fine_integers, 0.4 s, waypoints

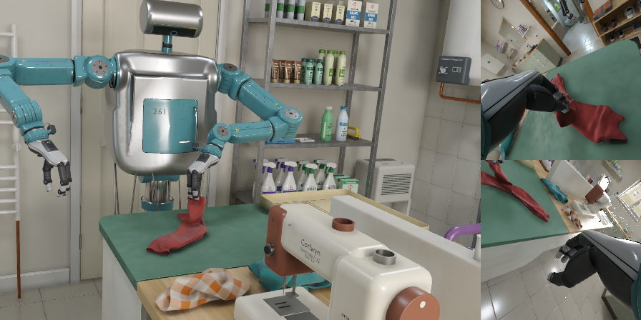R 407 -414 1002, 0 0 -100, 84 53 0, 35, tips 15 22 124, 21 72 126, 4 72 126. L 378 5 952, 9 -10 -99, -66 74 -13, 0, tips 13 -41 126, 21 -53 126, 2 -52 127. Base. Camera 1829 -558 1417, -88 43 -21, 43 90 7
40665,-41360,100207,15148,27515,-60,3550,1495,2151,12436,2137,7167,12552,389,7233,12553,37780,473,95168,-10926,28832,-1921,0,1284,-4128,12571,2066,-5267,12606,175,-5173,12650,0,0,0

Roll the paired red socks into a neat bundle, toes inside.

40684,-41390,100184,15149,27518,-57,3537,1493,2114,12456,2125,7230,12553,380,7220,12505,35480,262,92844,-12511,28419,-1079,0,1896,-8060,10720,1921,-2972,11464,458,-3799,11932,0,21,0
